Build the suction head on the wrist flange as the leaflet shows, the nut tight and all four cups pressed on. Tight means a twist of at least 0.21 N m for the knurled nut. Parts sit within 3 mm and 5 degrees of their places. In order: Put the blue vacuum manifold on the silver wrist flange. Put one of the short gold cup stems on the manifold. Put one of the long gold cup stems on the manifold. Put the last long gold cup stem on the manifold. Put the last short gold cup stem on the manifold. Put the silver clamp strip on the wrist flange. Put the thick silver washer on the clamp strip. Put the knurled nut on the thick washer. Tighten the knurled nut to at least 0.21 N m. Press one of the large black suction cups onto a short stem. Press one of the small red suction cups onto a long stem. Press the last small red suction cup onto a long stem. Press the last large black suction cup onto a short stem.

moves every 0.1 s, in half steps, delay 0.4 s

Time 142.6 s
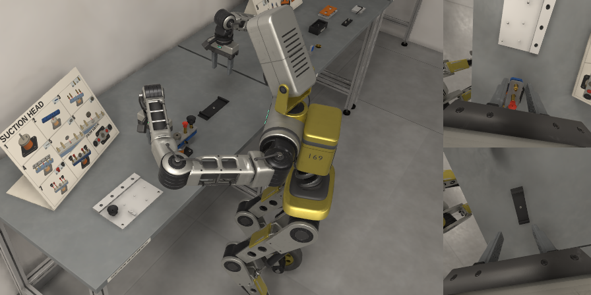C544 R513770639500600499419500558060e568744676 L457786543500600500418500557037e481744476

L446524415
L446522415499500502505
L449524415e512504477
L455524420
L463522433
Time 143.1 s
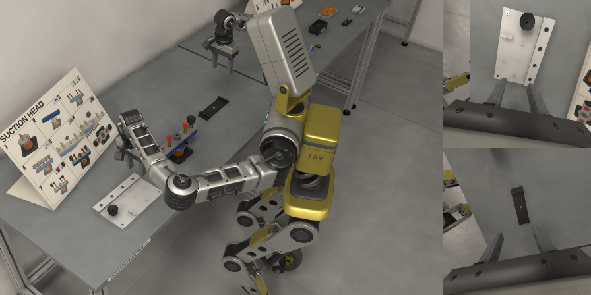C544 R513770639500600499419500558060e568744676 L445793522501600500418500557044e486748462

L472524454
L482524474
L493518490500500500504
L498508496
hold
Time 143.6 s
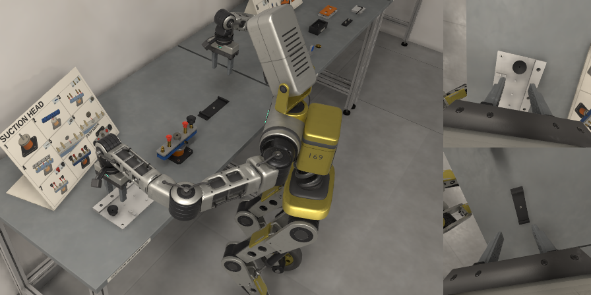C544 R513770639500600500419500558060e568744676 L431800498500600500418500557049e489751456

L500500500500500500497
hold
hold
hold
hold
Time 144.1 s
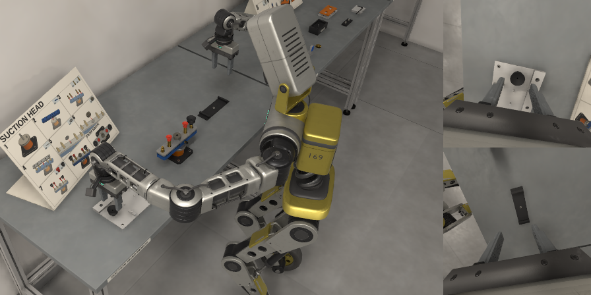C544 R513770639500600499419500558060e568744676 L428803495500600500418500557053e489752456

L499510502
L496522502
L497532498
L500534497
L500530497
L500524500
L500516500
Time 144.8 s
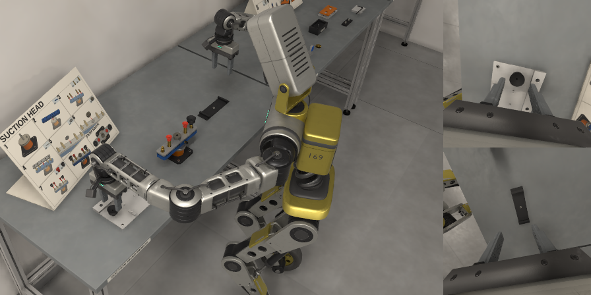C544 R513770639500600500419500558060e568744676 L428805495500600500418500557050e489753457

L500508500
hold
hold
L502500501500500500476
hold
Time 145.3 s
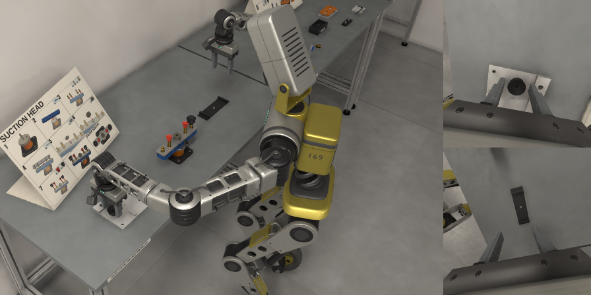C544 R513770639500600500419500558060e568744676 L428813494500600500418500557050e489756456

L500500500
hold
hold
hold
L502470507
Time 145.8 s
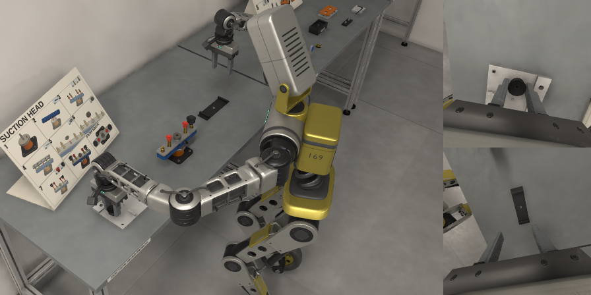C544 R513770639500600500419500558060e568744676 L428813494500600500418500557034e489756456

L507440518
Re498500499 L522430541e496468505
L538440566e496470509
L551454582
L555464590
R500500500 L555470590
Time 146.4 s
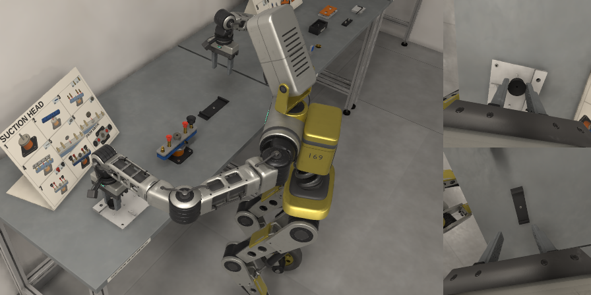C544 R513770639500600500419500558060e568744676 L429805497500600500418500557034e489754457

L554472592
L554476592e481482543
L554478592
L552476591500500500500
L551478590
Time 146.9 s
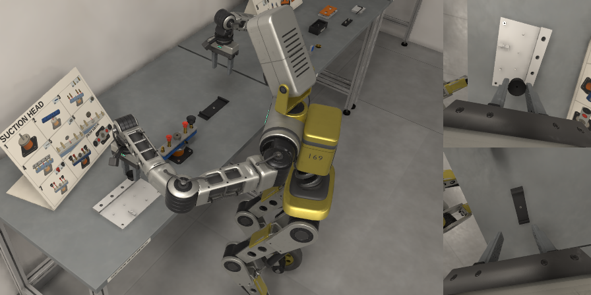C544 R513770639500600500419500558060e568744676 L441795517500600500418500557034e486749461

L549482581
L544492568
L530502544
L515512526e497498518
L504512511
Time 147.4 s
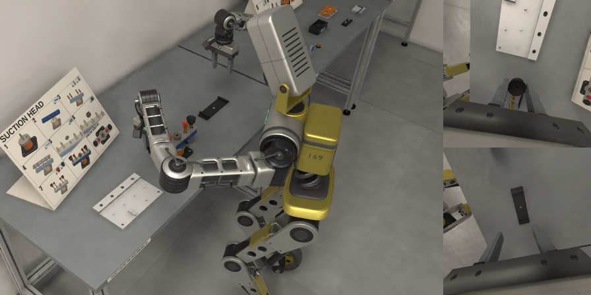C544 R513771639500600500419500558060e568744676 L456788542500600500418500557034e481745475

L502506504
hold
hold
hold
L499500502
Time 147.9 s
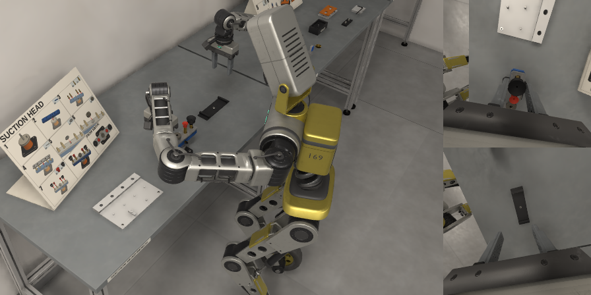C544 R513770639500600500419500558060e568744676 L463789553500600500418500557034e480744483

L499502504
L499506504
L500508503
L499510502
L500512500
L500512500
L500518500
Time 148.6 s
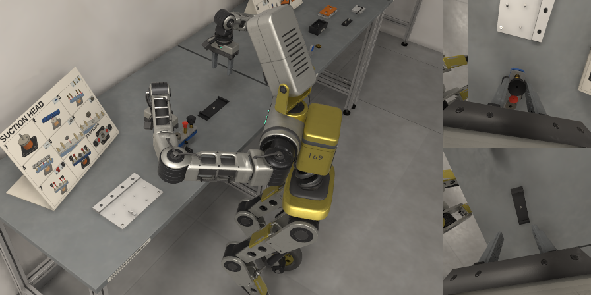C544 R513770639500600500419500558060e568744676 L463789553500600500418500557034e479745484

L500520500
L501522498
hold
hold
L498508499
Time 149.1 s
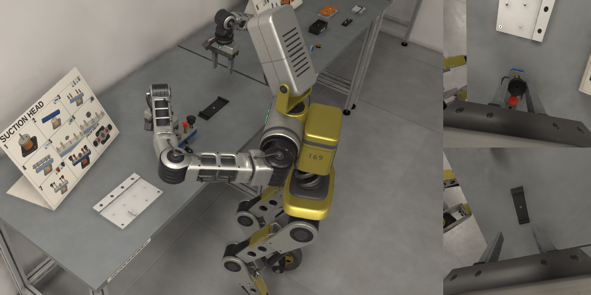C544 R513770639500600500419500558060e568744676 L463791554500600500418500557034e479745484

L498504499
L500502500
L500498500
hold
hold
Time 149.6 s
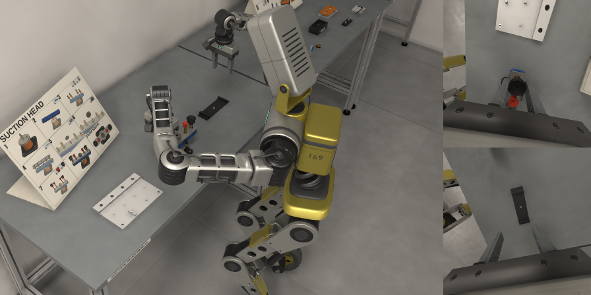C544 R513770639500600500419500558060e568744676 L463792554500600500418500557034e479746484

L502498501
L502498501500500500514
L502498501500500500513
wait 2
L498496499500500500505
L500472500
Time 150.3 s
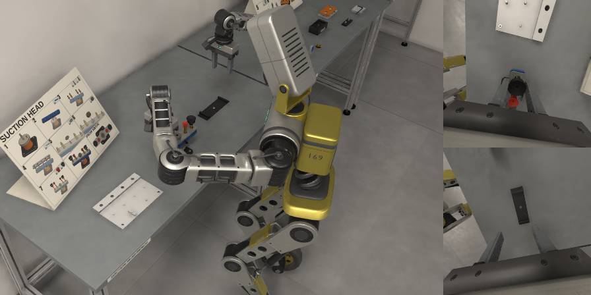C544 R513770639500600500419500558060e568744676 L463792554500600500418500557036e479746484

L504446501500500500505
L527432500
L551434498
L574448497e508466493
L590466497e508470493
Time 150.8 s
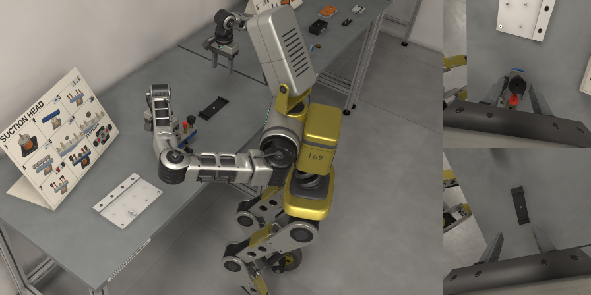C544 R513770639500600500419500558060e568744676 L463791554500600500418500557052e479745484

L596478494e508478493
L596484494498500499506e507482498
L588488495e505482504
L574490497500500497496
L554494500
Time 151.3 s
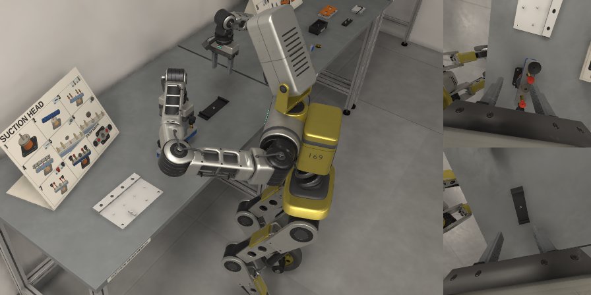C544 R513770639500600499419500558060e568744676 L478774553499600500418499557057e481736483

L534496501
L517498500500500500500
hold
hold
hold
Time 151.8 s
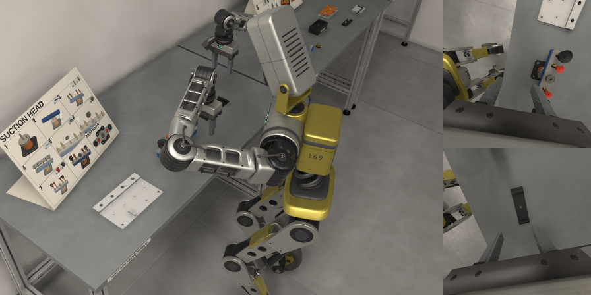C544 R513770639500600500419500558060e568744676 L498771552500600500418500557060e482732484

hold
hold
hold
hold
hold
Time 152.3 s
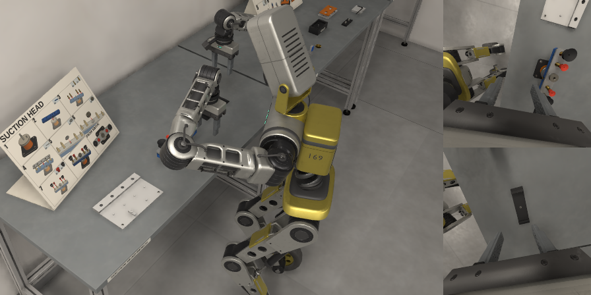C544 R513770639500600500419500558060e568744676 L501771552500600500418500557060e482731484

hold
hold
hold
hold
hold
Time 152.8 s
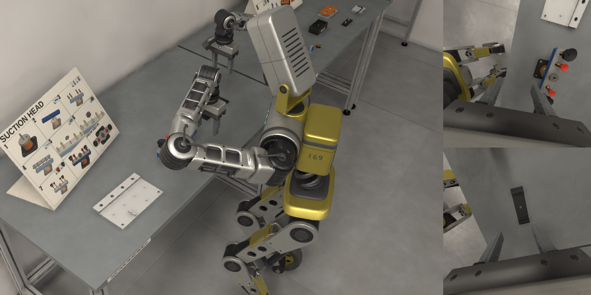C544 R513770639500600500419500558060e568744676 L501771552500600500418500557060e482731484

done
